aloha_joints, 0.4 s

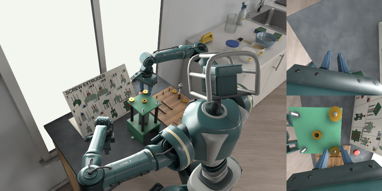R joints 111 10 -92 86 111 -94 -27, 427 21 251, 0 0 -100, 97 23 0, 38. L joints 115 79 -123 124 -92 80 101, 352 340 84, 1 0 -100, 84 -54 1, 22. Torso joints 356. Base. Camera -268 654 1090, 55 -49 -68, -65 -76 2
[2.005, 1.386, -2.146, 2.170, -1.599, 1.394, 1.761, 0.20, 1.945, 0.181, -1.600, 1.507, 1.934, -1.633, -0.475, 0.35, 0.356, 0.000, 0.000, 0.000]

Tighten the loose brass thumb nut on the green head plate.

[2.004, 1.386, -2.147, 2.170, -1.600, 1.393, 1.761, 0.20, 1.898, 0.180, -1.543, 1.504, 1.887, -1.675, -1.022, 0.35, 0.357, 0.000, 0.000, 0.000]
